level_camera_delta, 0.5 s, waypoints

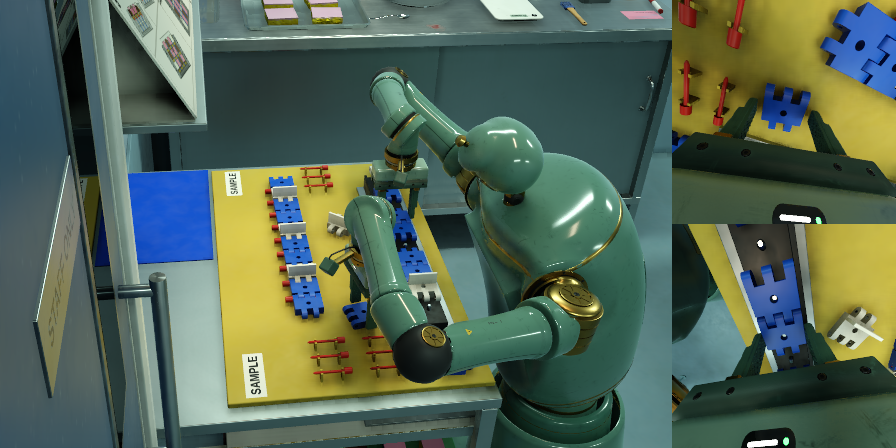R 166 1012 1565, 0 100 -1, -99 0 -15, 54. L 90 1049 1282, 0 100 0, -34 0 94, 72. Base. Camera 1083, 2 56 83, 100 -4 0

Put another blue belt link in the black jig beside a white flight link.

R499501501500500500512 L500500500500500500470
